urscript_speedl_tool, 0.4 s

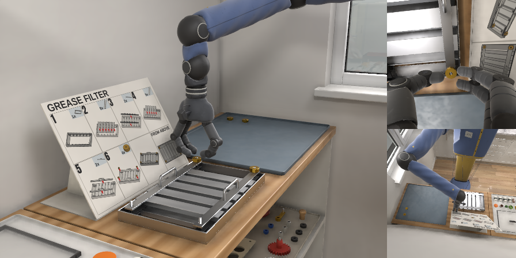R 5 433 1219, 0 100 1, -80 0 59, 24, tips 0 -26 159, 15 20 160, -15 21 160. Base. Camera 488, 0 28 96, 100 1 0

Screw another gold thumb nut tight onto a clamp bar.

speedl(in_tool([-0.159, 0.044, -0.050, 0.00, 0.00, -0.52]), a=5)
rq_move(211)
set_thumb([0.000, 0.003, 0.000])
set_index([0.000, 0.000, 0.000])
set_middle([0.000, 0.000, 0.000])
set_base([0.000, 0.000, 0.000])
